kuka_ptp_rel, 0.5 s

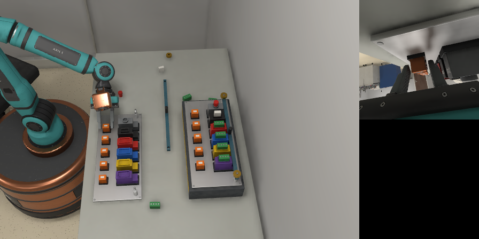R joints 16 -16 135 -59 65 109, 408 -283 37, -9 -78 -61, 99 -11 0, 40. Camera 549 -1245 1338, 10 58 -81, 98 -17 0

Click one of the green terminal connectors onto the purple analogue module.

PTP_REL {A1 -0.72, A2 -4.81, A3 -2.29, A4 7.42, A5 -2.14, A6 -13.14}
